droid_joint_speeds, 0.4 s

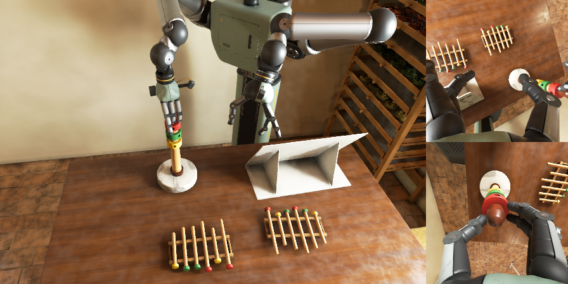R joints 128 -2 -127 74 -60 47 111, 590 14 341, 0 4 -100, 55 83 3, 34, tips 0 -27 144, 23 26 146, 0 25 146, -23 101 130. L joints 149 56 -128 125 -71 6 -93, 536 296 403, 49 0 -87, 33 -92 19, 81, tips 0 51 145, 23 -102 129, 0 -48 146, -23 -103 129. Torso joints 732. Base. Camera 1223 644 1036, -60 -42 -68, -59 81 2

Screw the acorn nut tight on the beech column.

[0.21, -0.22, -0.46, 0.03, 0.68, 0.35, -1.76, 0.69, 0.000, -0.010, 0.003, 0.000, 0.005, 0.003, 0.000, 0.010, 0.003, 0.000, 0.002, -0.003, 0.00, 0.00, 0.00, 0.00, 0.00, 0.00, 0.00, 0.35, 0.000, 0.000, 0.000, 0.000, 0.000, 0.000, 0.000, 0.000, 0.000, 0.000, 0.000, 0.000, 0.000, 0.000, 0.000, 0.000]
